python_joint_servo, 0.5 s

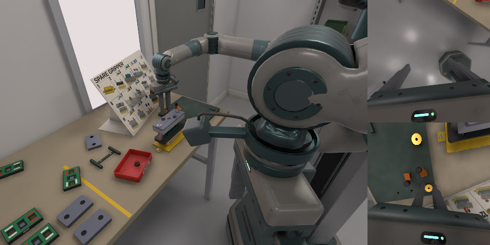R joints 88 48 -92 95 -92 87 -79, 639 -313 29, 0 0 -100, 81 59 0, 23. L joints -14 124 24 113 123 -83 32, 462 428 276, 0 0 -100, 0 -100 0, 128. Torso joints 605. Base. Camera 563 588 604, -2 -81 -59, -100 3 -1
right.servo_j([1.536, 0.839, -1.598, 1.654, -1.600, 1.515, -1.381])
right.gripper.move(0.023)
left.servo_j([-0.240, 2.171, 0.415, 1.972, 2.153, -1.451, 0.566])
left.gripper.move(0.128)
torso.move(0.605)
base.move(0.000, 0.000, 0.000)

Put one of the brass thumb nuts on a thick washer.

right.servo_j([1.594, 0.789, -1.574, 1.666, -1.559, 1.585, -1.531])
right.gripper.move(0.000)
